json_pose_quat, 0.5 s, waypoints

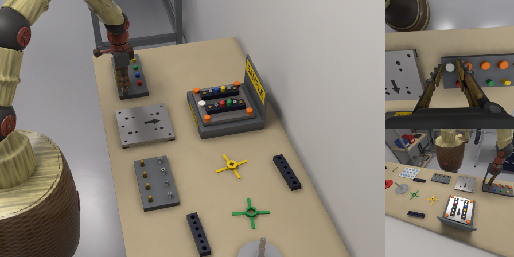R 412 490 45, 1 0 -100, 0 100 0, 38. Base. Camera 308 -1055 1298, 17 70 -69, 97 -23 0
{"arm": {"position": [0.412, 0.490, 0.045], "rotation": [0.003, -0.001, 1.000, 0.002], "gripper": 0.038}, "base": [0.000, 0.000, 0.000]}

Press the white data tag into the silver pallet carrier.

{"arm": {"position": [0.412, 0.489, 0.044], "rotation": [-0.001, 0.000, 1.000, -0.001], "gripper": 0.000}, "base": [0.000, 0.000, 0.001]}
